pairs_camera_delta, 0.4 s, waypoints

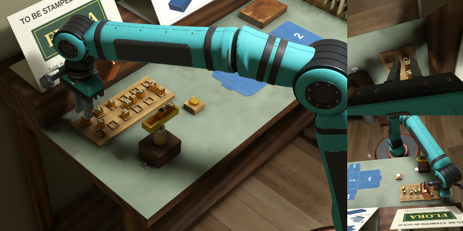R -224 -11 1444, -3 72 69, -72 -49 48, 25. Base. Camera 1059, 3 -72 -69

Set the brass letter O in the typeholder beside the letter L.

position x=-1 y=+12 z=+12 rotation rx=+0.6 ry=-0.1 rz=+0.1 | base forward=+0 left=+0 turn_left=+0.0
